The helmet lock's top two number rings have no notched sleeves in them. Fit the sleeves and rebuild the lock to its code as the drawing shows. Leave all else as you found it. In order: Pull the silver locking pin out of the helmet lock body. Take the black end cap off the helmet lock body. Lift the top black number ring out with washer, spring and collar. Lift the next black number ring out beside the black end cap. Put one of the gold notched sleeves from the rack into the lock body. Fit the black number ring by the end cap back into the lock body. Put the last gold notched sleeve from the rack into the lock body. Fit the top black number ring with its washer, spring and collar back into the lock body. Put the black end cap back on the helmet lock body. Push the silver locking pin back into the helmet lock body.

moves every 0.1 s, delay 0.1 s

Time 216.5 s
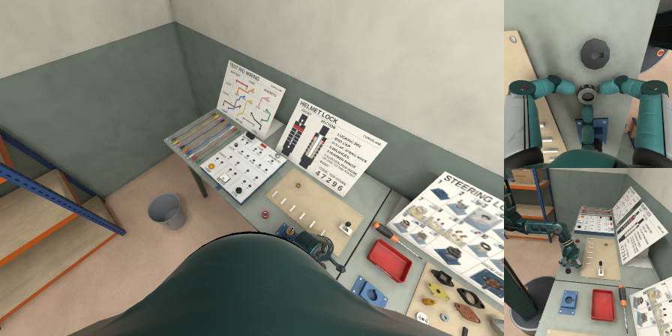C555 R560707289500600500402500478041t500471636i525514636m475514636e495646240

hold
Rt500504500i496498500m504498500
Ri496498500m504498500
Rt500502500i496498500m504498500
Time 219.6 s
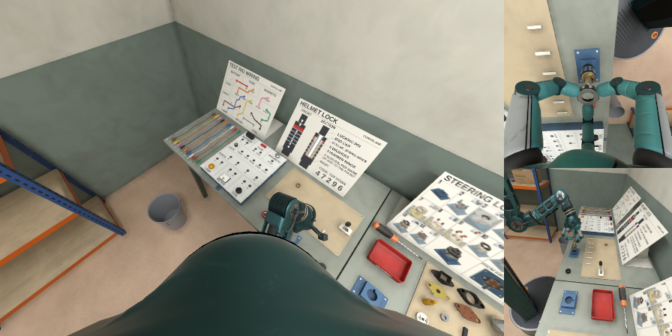C555 R540678307500600500402500479029t500478635i519511635m480511635e501647247

Ri495496497m505496497
Ri495496497m505496497
Ri495496497m505496497
Ri495496497m505496497
Ri495496497m505496497
Ri495496497m505495497
Ri495496497m505495497
Ri495495497m505495497
R499504500500501500500i495495497m505495497
R499509500i495495497m505495497
R499513500500502500500i495495497m505495497
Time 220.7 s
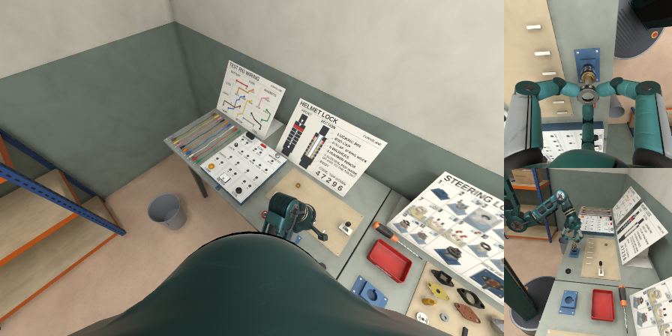C555 R540679307500600500402500479029t500478635i519511635m480511635e501647246

R500514500500503500500i495495497m505495497
R500512500500502499500i495495497m505495497
R500510500498501498500i495495497m505495497
R500510502495500496500i495495497m505495497
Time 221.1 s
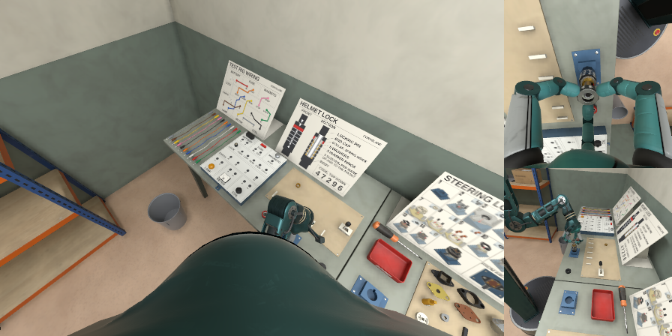C555 R540684307500600499402500482029t500478635i519511635m480511635e501647245

R501512503493500494500i495495497m505495497
R500510502494500495500i495495497m505495497
R498506499496500497500i496495497m505495497
R499502498i496495497m505495497
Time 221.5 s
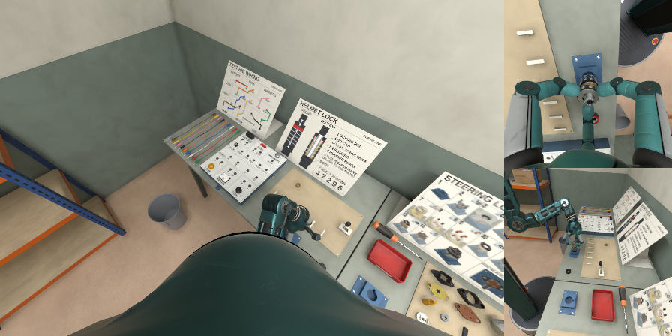C555 R540689307507599491402505482029t500478635i519511635m480511635e501647247

R501501497i496495497m505495497
R502502498502500502500i496495497m504495497
R501503499504500503500i496495497m504495497
R500504500506500505500i496495497m504495497
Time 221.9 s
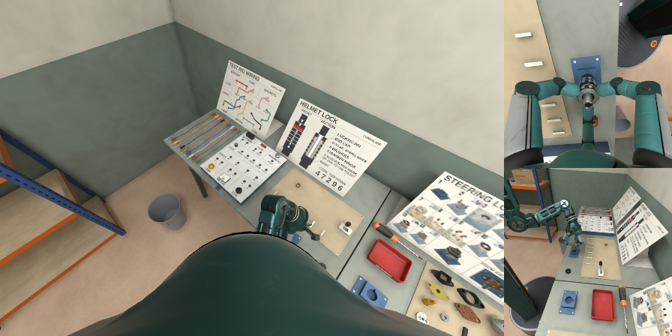C555 R540689307506599492402505482029t500478635i519511635m480511635e501647246

R499503500507500505500i496495497m504495497
R500503500505500504500i496495497m504495497
Ri496495497m504495497
R500501500i496495497m504495497
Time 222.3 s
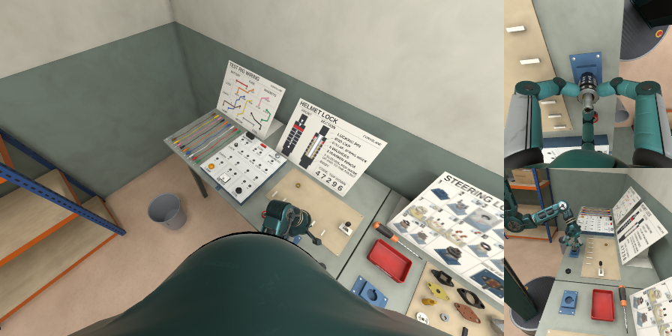C555 R540691307500600500402500482029t500478635i519511635m480511635e500647244

Ri496495497m504495497
Ri496495497m504495497
Ri496495497m504495497
Ri496495497m504495497
Ri496495497m504495497
Rt500502500i497496498m503496498
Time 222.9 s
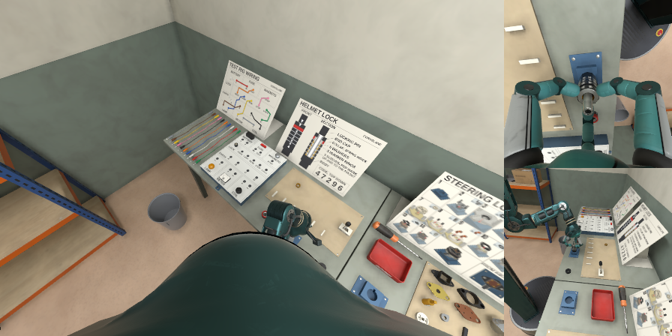C555 R540691307500600500402500482029t500478635i519511635m480511635e500647244

Rt500501500i499499499m501499499
Rt500499500i501500500m499500500
hold
Rt500498500i501501500m499501500
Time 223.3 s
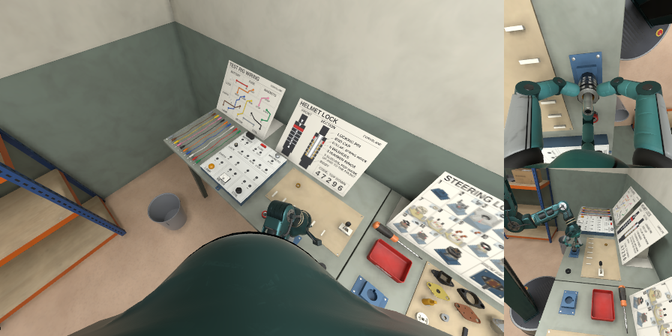C555 R540691307500600500402500482031t500477635i521512635m479512635e500647243

Rt500497500i502501500m498501500
Rt500496500i503502500m497502500
hold
hold
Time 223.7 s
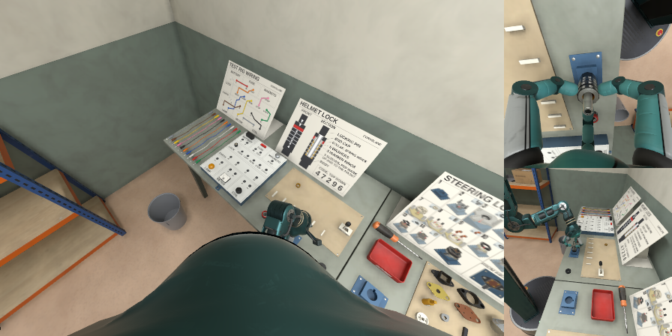C555 R540691307500600500402500482037t500473635i523513636m477513636e500647243

Rt500499501i501501501
Rt500499501m499501501
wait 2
R500493500t500505500i496498500m504498500
R500485500
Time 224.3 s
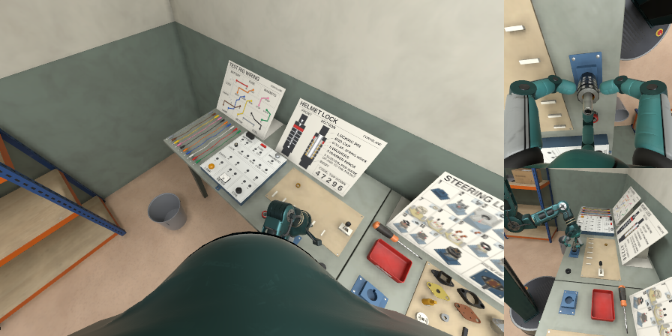C555 R540690307500600500402500482039t500472636i524514636m476514636e500647244

R500477500t500501500i499499499m501499499
R500473501t500502499i497498498m503498498
R502477507500499500500t500498500i499500500m501500500
R505486515500498500500t500501499i497498499m503498499
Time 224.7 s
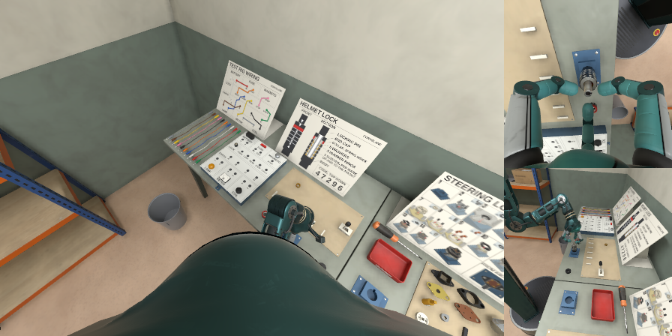C555 R540680308500600500402500482032t500476636i520512635m479512635e501647248

R509495528500497501500t500503499i495497498m505497498
R512502540500496500500t500501500i500500501m500500501
R515507547500495500500t500502500i498499500m502499500
R515510550500494500500t500500501i503502502m498501502
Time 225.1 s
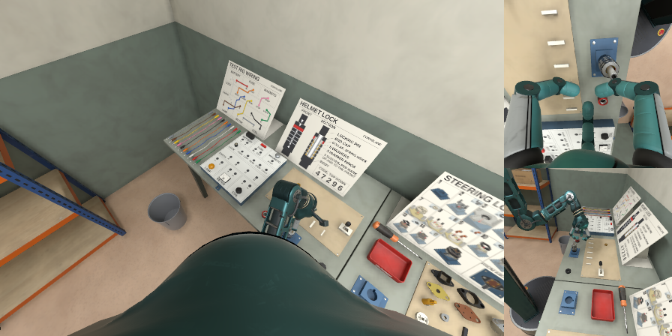C555 R545680323500600500403500476027t500477635i518511635m481511635e506645261

R515512551500494500500t500500501i502501501
R515514550501495500500m498501501
R515516550501495500500
R515517549501495499500
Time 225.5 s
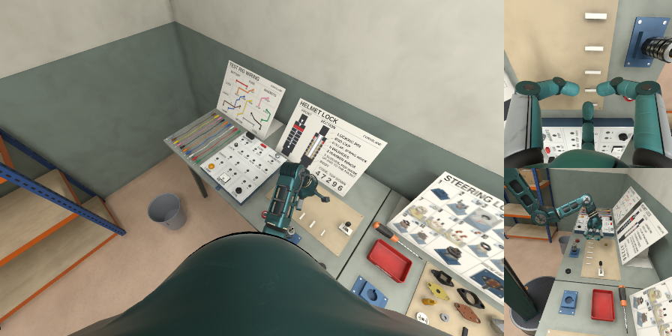C555 R551686345499600499405499468030t500477636i520512636m480511636e513639279

R514518547501495499500
R513519543502495500500
R511517535502496500500
R508515526501497499500
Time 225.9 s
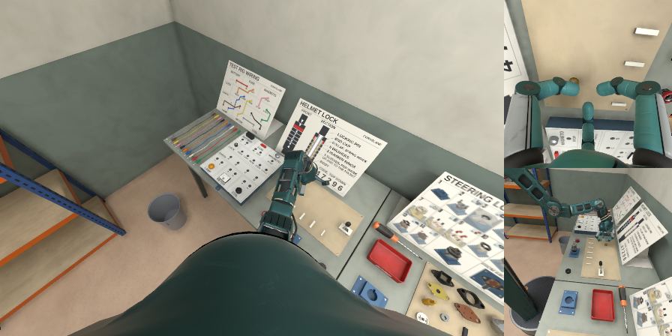C555 R557694362499600499408499462030t500477636i520512636m480512636e519630294

R505512516501498499500
R502509508
hold
R500501501
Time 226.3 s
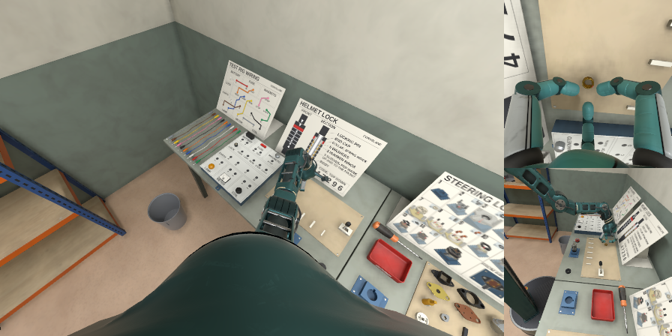C555 R558697367500600500408500460030t500477636i520512636m480512636e520625300

hold
hold
hold
R500506499500501500500
R500512499500502500500
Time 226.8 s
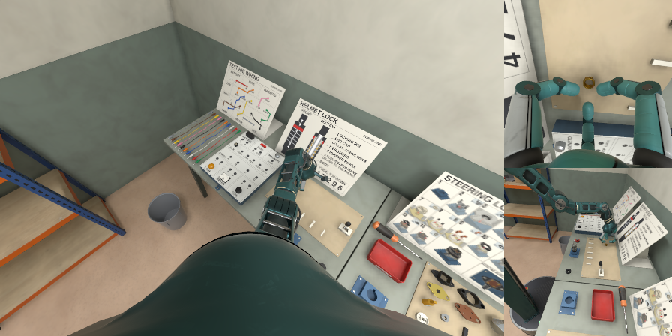C555 R558698367500600500408500461030t500477636i520512636m480512636e520625300

R500515499500502500500
R499516500500502500500
R500514500
R500511500
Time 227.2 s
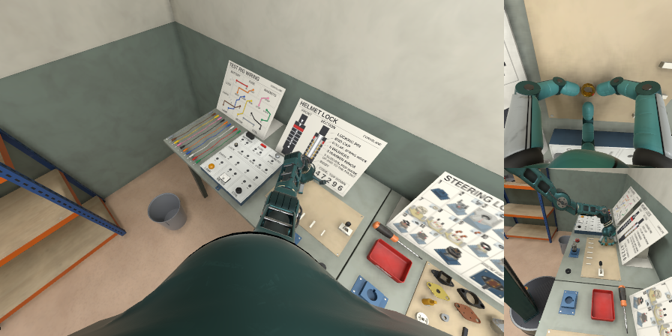C555 R558705367500600500407500463030t500477636i520512636m480512636e521622303

hold
hold
R500500500
Rt500503500i498499500m502499500
Rt500505500i496498500m504498500
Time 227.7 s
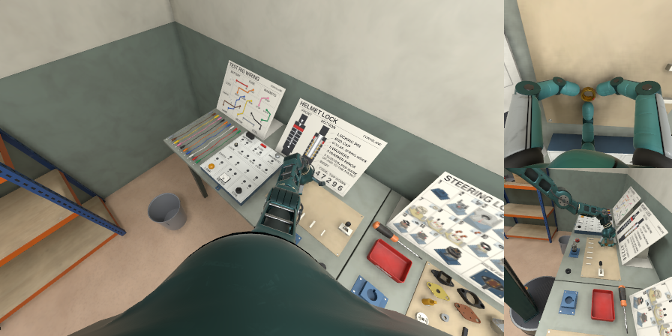C555 R558706367500600500407500463030t500477636i520512636m480512636e522621304

R500500500t500505500
Rt500504500i496498500m504498500
Rt500503500i496498500m504498500
Rt500499500i498499500m502499500
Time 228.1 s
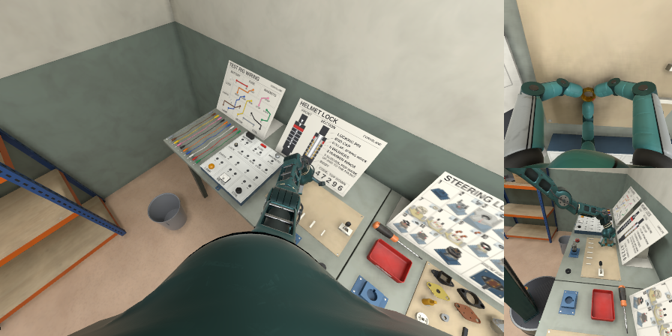C555 R558706367500600500407500463020t500483637i516509637m484509637e522621304

Rt500500499i498499498m502499498
Rt500502497i495497496m505497496
Rt500505497i494496495m506496495
hold
Ri495497497
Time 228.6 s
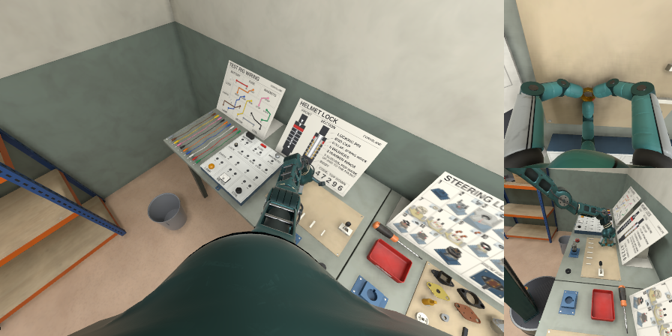C555 R558706367500600500407500463018t500483635i515509635m485509635e522621304

Rt500503499
hold
Rt500503498
hold
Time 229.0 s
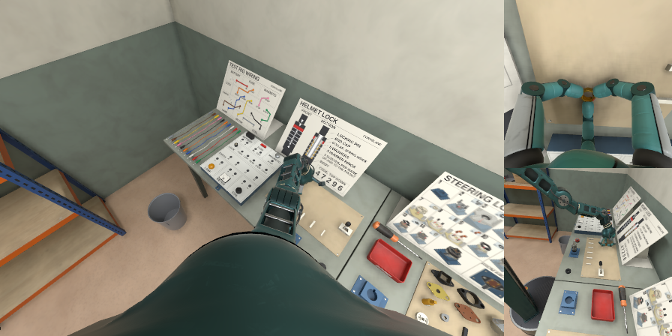C555 R558706367500600500407500463018t500483636i515509635m485509635e522621304

R500499500
R500493500
R499487498
R497482491500498500500
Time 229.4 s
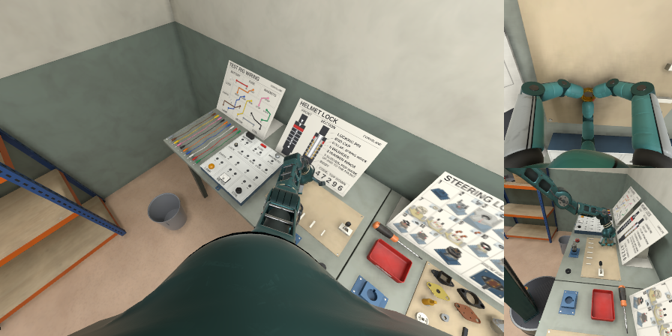C555 R558704367500600500407500463018t500483635i515509635m485509635e521623302

R495479483500496500500
R492478472500495500500
R489477464500493500500
R487477457499491500500
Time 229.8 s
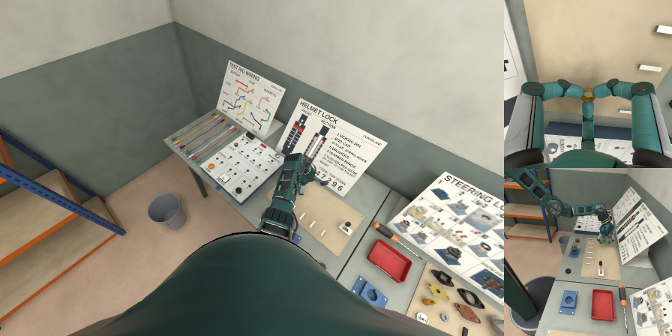C555 R556695358500600501409501458018t500483635i515509635m485509635e516635286

R486477453499490501500
R485479451499490501500
R485480450499489500500
R484481449499489500500
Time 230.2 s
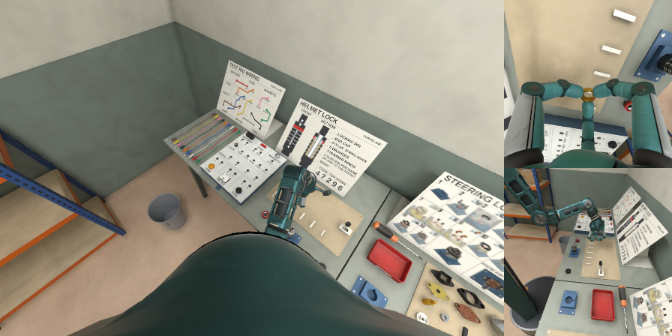C555 R550686339500600501416501445018t500483635i515509635m485509635e509644267

R484483448499489501500
R485486451499490501500
R487489455499491501500
R489494463499493500500
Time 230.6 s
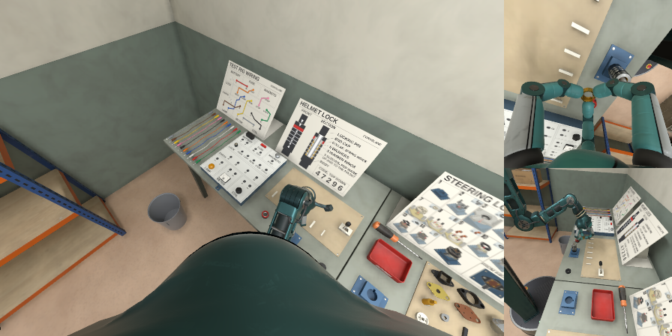C555 R543679318500600501426501433018t500483635i515509635m485509635e502647249

R491499472499494500500
R495505482
R498510492500498501500
R500512498
